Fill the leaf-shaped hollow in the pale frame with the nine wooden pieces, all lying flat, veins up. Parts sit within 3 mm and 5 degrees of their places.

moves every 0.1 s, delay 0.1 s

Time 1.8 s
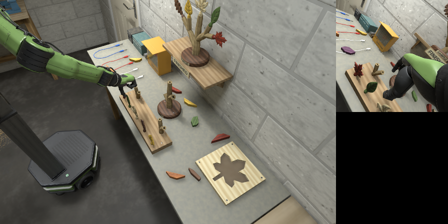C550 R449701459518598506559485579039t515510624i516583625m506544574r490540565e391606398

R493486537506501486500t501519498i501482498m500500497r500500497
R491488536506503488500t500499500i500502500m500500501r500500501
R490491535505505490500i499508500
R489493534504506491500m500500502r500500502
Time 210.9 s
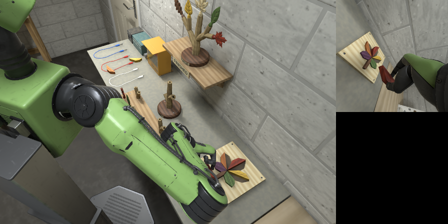C550 R539698342526581447592495538009t516530624i515564625m506545563r490543556e520631292

R514511505499493502500
R519514506499490502500
R521517507499489503500t499509497
R521518507500489503500
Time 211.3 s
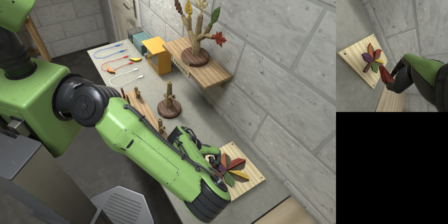C550 R546704344530581449587499548009t516530624i515564625m506545563r490543556e521629292

R521517507500489503500
R521516505500489503500
R520514504501489503500
R519513504501489503500
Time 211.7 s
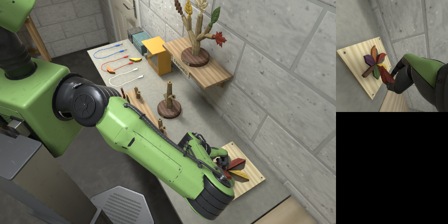C550 R555711346533582453579503561009t514530623i515564625m506545563r490543556e523627293

R519512504501490504500
R518511505502490504500
R518509505502490504500
R517508505502490504500
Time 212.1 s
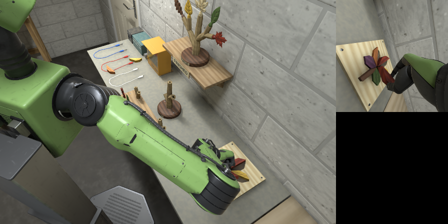C550 R563716348535585460569505573009t514530623i515564625m506545563r490543556e525623295

R517508505503491504500
R517507505503491504500
R517506504503491503500
R516506503503492503500
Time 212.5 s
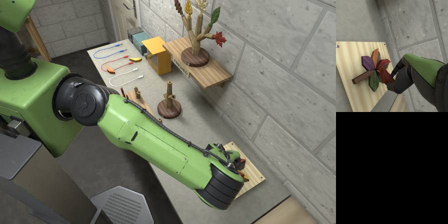C550 R570720350536588468558506581009t514530623i515564625m506545563r490543556e527620297

R515506503504492504500
R514506502505493504500
R512505500505493504500
R510505498504494503500
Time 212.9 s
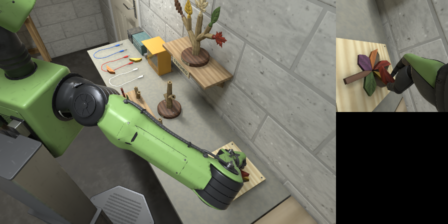C550 R576722351534591478548504587009t514530623i515564625m506545563r490543556e527621297

R508504497504495502500
R505503497503497502500
R503502497502498502500
Rt502509498
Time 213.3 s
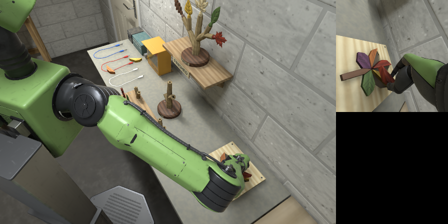C550 R579724350532593484542501591009t514530623i515564625m506545563r490543556e526623296

R500501500
hold
R500500500
hold
hold
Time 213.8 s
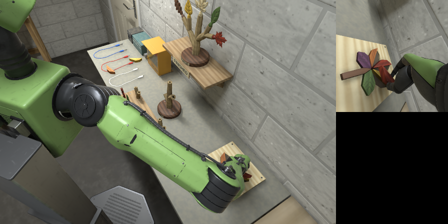C550 R579724350531594485542501591009t515530624i515564625m506545563r490543556e526623296

hold
R500499500
hold
R500500500
R500500500
hold
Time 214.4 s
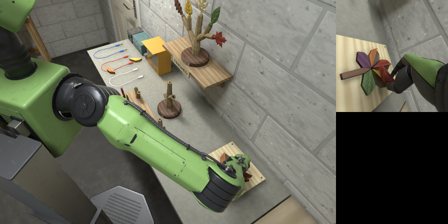C550 R579724349531594485542501591009t515530624i515564625m506545563r490543556e526623296

hold
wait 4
R500502500501500500500
R501503500501499499500
R501505499501498499500
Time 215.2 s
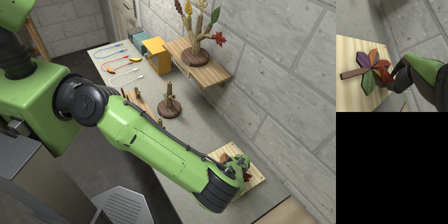C550 R579725349531594486542500591009t515530624i515564625m506545563r490543556e526624296

R501507499502498498500
R500507500t500509498
R500505501501499499500
hold
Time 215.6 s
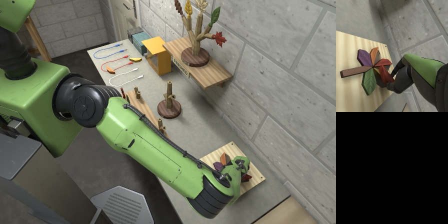C550 R580727349534593488540498592009t515530624i515564625m506545563r490543556e523629295

hold
hold
R500500501
R500504501e500505500
R499509500500500500500e500510500
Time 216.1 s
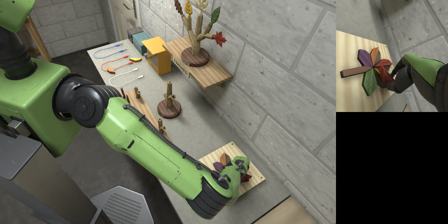C550 R580728350534593489539497592009t514530624i515564625m506545563r490543556e522630294

R500511500e500512500
R500507500
hold
hold
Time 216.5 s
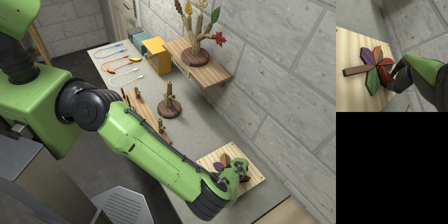C550 R580731350534593489539497592009t514530624i515564625m506545563r490543556e522633294

hold
hold
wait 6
R500500501
R500501501
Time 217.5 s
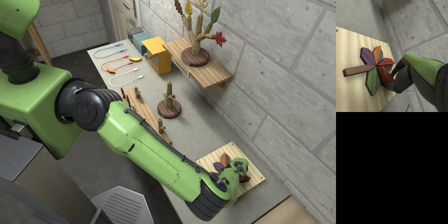C550 R580731349534593489539497592009t514530624i515564625m506545563r490543556e522634294

R500502500e501502500
R500504500
R500504500e501503501
R500504500
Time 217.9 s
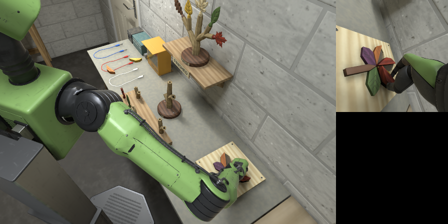C550 R580732350534593489539497592009t514530624i515564625m506545563r490543556e522635294

R500504500e501503501
R500503501
R500503501
hold
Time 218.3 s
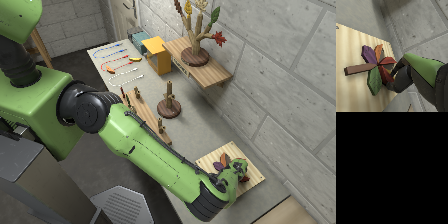C550 R580734350534593489539497592009t514530624i515564625m506545563r490543556e522636294

hold
hold
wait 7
R499501500
hold
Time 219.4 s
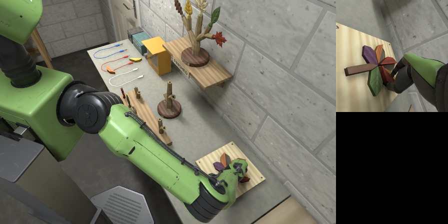C550 R580734350535593489539496592009t514530624i515564625m506545563r490543556e522637294

R499501501
hold
hold
hold
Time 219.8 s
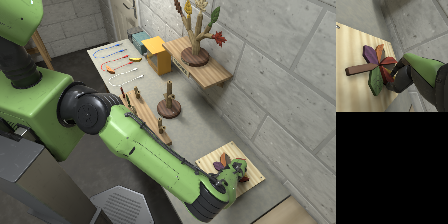C550 R580735350534593488539497592009t514530624i515564625m506545563r490543556e522637294

hold
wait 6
Rt501508498i501491498
Rt500503499i500496499
Rt500499500i500501500
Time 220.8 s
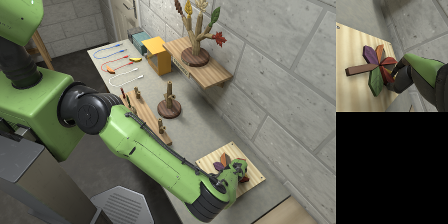C550 R580735350534593488539497592009t514530624i515564625m506545563r490543556e522637294

Rt500498500i500502500
Rt500497500i500503500
Rt500497500i500503500
Rm500500502r500499502
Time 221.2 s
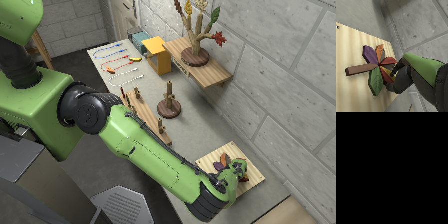C550 R580735350534593488539497592014t514527624i515567625m506545563r490543556e522637294

Rt501498500i500502500m500499506r500499505
Rm500498507r500499506
Rm500499507r500499506
Rm500500505r500499505
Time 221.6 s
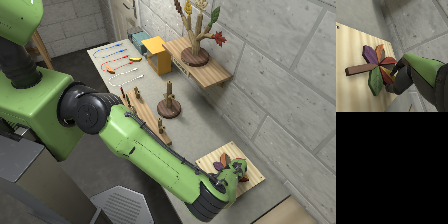C550 R580735350534593488539497592016t515525624i515569625m506543569r490541561e522637294

Rm500501503r500499504
Rm500500502
Rm500500502
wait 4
R500499500499501499500t500497501i500502500
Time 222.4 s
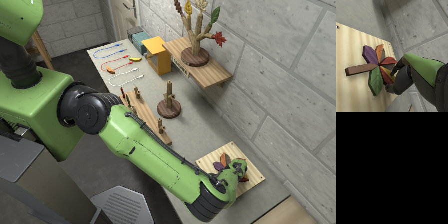C550 R580735350534593488539497592017t515525624i515569625m507543574r490540566e522637294

R500498501498503498500t500496501i500503500
R501497502497504497500i500503500
R501495502496505496500t500498500
R502493502495506495500
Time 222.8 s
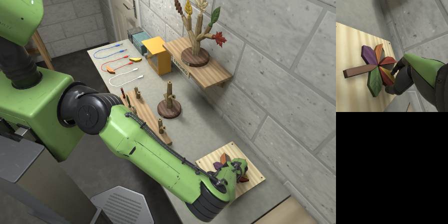C550 R580734350536592484543499590022t515521625i515572625m506543574r490540566e522637295

R501491502494507494500
R500490503494508493500
R499489504494508493500
R497488505495508494500
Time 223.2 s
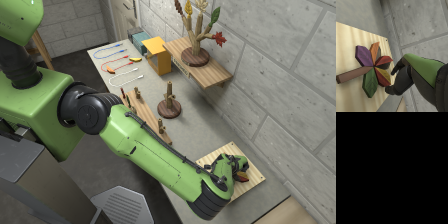C550 R581730351542587472552502585023t515521625i515573625m506543574r490540566e523636295

R495487506495507494500
R492487507496507495500
R488488509497508496500
R483488512498508497500
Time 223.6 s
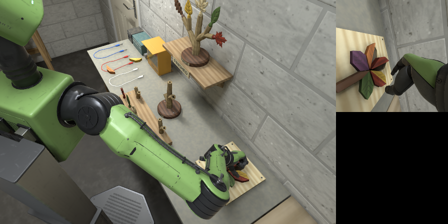C550 R579724353545581462561503579023t515521625i515573625m506543574r490540566e523638296

R478487515498507498500
R473487518499506499500
R469487521501505501500
R466487523502505502500
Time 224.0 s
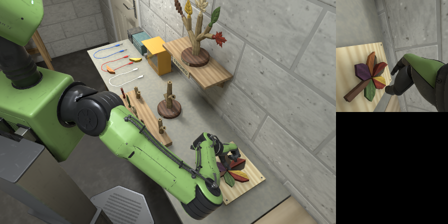C550 R569719359542580457569503572023t515521625i515573625m506543574r490540566e520644297

R465488524503504504500
R463488524503503505500
R463488524504502505500
R463487524505501506500
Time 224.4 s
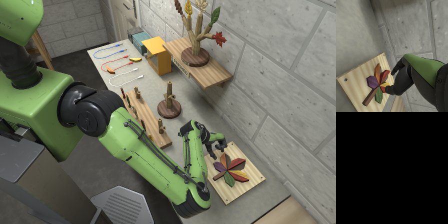C550 R554714370536583458573503569023t515521625i515573625m506543574r490540566e515654300

R463487522505500506500
R462485522505500506500
R462484522505501507500
R462484522505501507500
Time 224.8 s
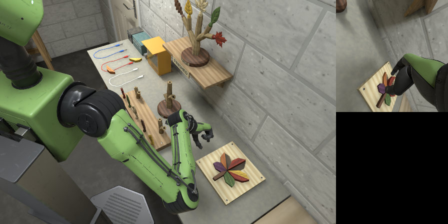C550 R539708380529589465573504569023t515521625i515573625m506543574r490540566e508664305

R463484521505500508500
R463484520505500508500
R464485518505500508500
R468486516505500508500
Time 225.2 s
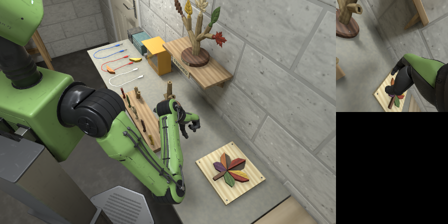C550 R523702389518594472572506569023t515521625i515573625m506543574r490540566e500675314

R473488514504500507500
R480490511503500505500
R486492507502500504500
R492496503
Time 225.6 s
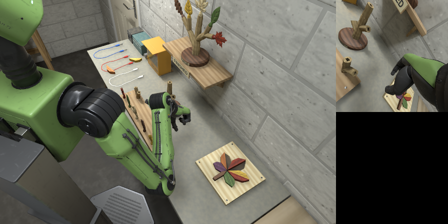C550 R513697394510597477572508569023t515521625i515573625m506543574r490540566e492682323

hold
R499500500
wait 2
R500500501
B500500501
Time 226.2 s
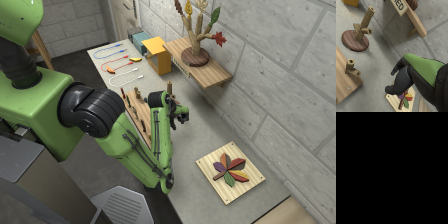C550 R511696395509597478571509569023t515521625i515573625m506543574r490540566e491683325

R500500500 B502500506
B504500514
B505500523
R500500502500499500500 B507500531
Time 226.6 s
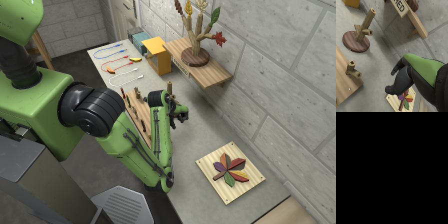C550 R511696397509597478570509570023t515521625i515573625m506543574r490540566e491683327

B509500539
B511500546
B512501552
R499500501 B513501558
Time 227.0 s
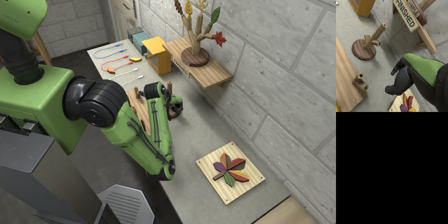C550 R505696411512597480562509578023t515521625i515573625m506543574r490540566e493683339

R499500501 B515501564
B516501569
B517501574
B518501578
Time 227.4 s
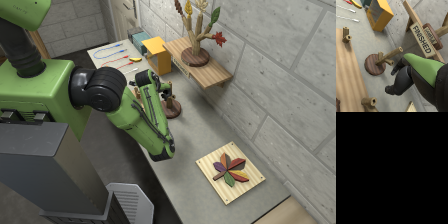C550 R491696433515597482547509588023t515521625i515573625m506543574r490540566e492683359

B519502581
B520502584
B520502585
B520502586
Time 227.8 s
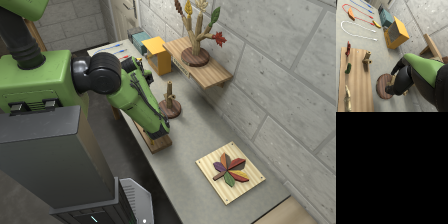C550 R468696457519597486525509596023t515521625i515573625m506543574r490540566e487683386

R499500500 B520502587
B521502587
B521502586
B520502584
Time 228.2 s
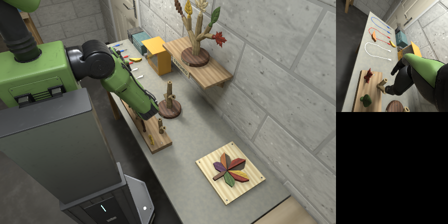C550 R438696476522597491500509600023t515521625i515573625m506543574r490540566e474683412

B519502582
B518502578
B517502574
B516501570
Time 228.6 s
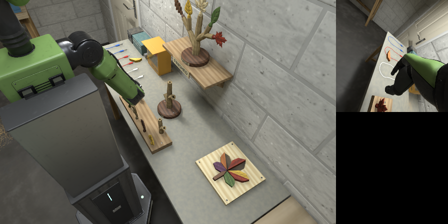C550 R406696487523597497476509597023t515521625i515573625m506543574r490540566e455683433

B515501565
B514501560
B513501555
B511501548
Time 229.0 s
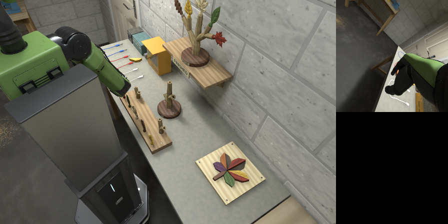C550 R379696489524597501458509590023t515521625i515573625m506543574r490540566e438683446

B509501541
B508501534
R502499500 B506501526
B504501518
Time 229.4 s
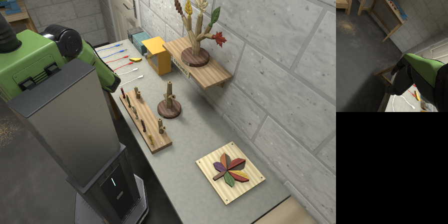C550 R361696488523597504447509584023t515521625i515573625m506543574r490540566e425683452

R502500500 B502501510
hold
hold
hold
